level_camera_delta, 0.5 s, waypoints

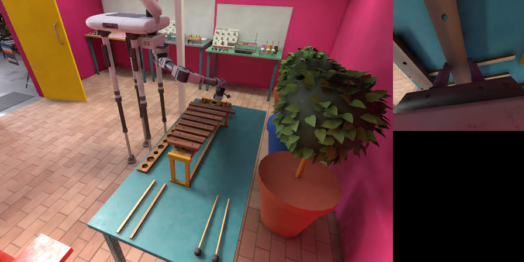R 192 880 1603, -7 100 2, -37 -1 -93, 41. Base. Camera 933, 1 58 82, 100 -1 0

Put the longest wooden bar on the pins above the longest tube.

R478344403499499497487 B500500500
